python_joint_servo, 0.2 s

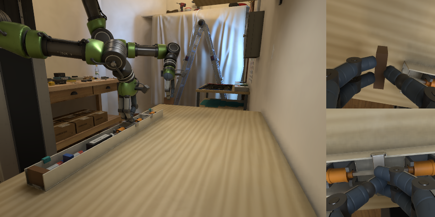R joints -34 5 78 37 -63 113, 415 76 55, 0 1 -100, 0 -100 -1, 0, tips 0 0 142, 12 1 144, -12 1 144. L joints 34 9 80 37 -105 69, 452 391 92, 0 0 -100, 15 -99 0, 8, tips 0 12 144, 12 -13 146, -12 -13 146. Torso joints 826. Base. Camera 781 -494 246, -37 90 -22, 93 38 0
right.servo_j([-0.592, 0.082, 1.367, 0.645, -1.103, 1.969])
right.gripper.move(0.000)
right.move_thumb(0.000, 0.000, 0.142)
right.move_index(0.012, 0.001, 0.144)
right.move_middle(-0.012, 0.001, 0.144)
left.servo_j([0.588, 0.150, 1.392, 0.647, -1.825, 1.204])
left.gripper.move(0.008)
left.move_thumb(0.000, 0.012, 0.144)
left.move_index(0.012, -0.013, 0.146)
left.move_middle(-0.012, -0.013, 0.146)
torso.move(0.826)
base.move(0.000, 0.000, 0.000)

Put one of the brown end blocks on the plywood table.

right.servo_j([-0.594, 0.089, 1.336, 0.649, -1.086, 1.957])
right.move_thumb(0.000, 0.018, 0.131)
right.move_index(0.012, -0.015, 0.136)
right.move_middle(-0.012, -0.015, 0.136)
left.servo_j([0.660, 0.319, 1.167, 0.653, -1.745, 1.217])
left.gripper.move(0.000)
left.move_thumb(0.000, -0.005, 0.135)
left.move_index(0.012, 0.002, 0.140)
left.move_middle(-0.012, 0.002, 0.139)
